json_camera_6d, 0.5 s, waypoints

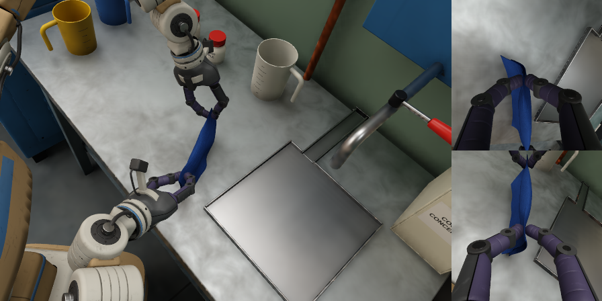R -83 53 675, 39 -33 86, 92 10 -38, 0, tips 0 -11 147, 0 5 148. L -30 -81 765, 25 61 75, 92 8 -38, 0, tips 0 4 145, 0 -10 146. Camera 1490, 12 -53 -84
{"right": {"position": [-0.083, 0.053, 0.675], "rotation": [-0.041, -0.939, -0.343, 0.918, 0.100, -0.383], "gripper": 0.000, "thumb": [0.000, -0.011, 0.147], "index": [0.000, 0.005, 0.148]}, "left": {"position": [-0.030, -0.081, 0.765], "rotation": [0.292, -0.786, 0.545, 0.923, 0.081, -0.377], "gripper": 0.000, "thumb": [0.000, 0.004, 0.145], "index": [0.000, -0.010, 0.146]}}

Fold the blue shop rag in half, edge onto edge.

{"right": {"position": [-0.126, 0.065, 0.716], "rotation": [-0.026, -0.941, -0.339, 0.917, 0.112, -0.382], "gripper": 0.000, "thumb": [0.000, 0.006, 0.138], "index": [0.000, -0.020, 0.133]}, "left": {"position": [-0.072, -0.070, 0.806], "rotation": [0.293, -0.785, 0.547, 0.926, 0.089, -0.368], "gripper": 0.000, "thumb": [0.000, -0.026, 0.125], "index": [0.000, 0.034, 0.113]}}
